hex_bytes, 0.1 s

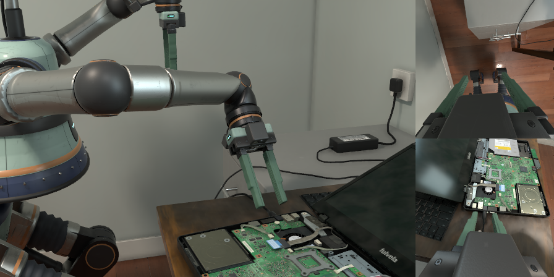R 103 355 729, 24 74 -62, -93 0 -36, 34. L -101 188 1187, 0 100 0, 22 0 -97, 80. Camera 394, -1 31 95, 100 2 0

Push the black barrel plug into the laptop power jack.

8357FE722800800800942800800800800800800000
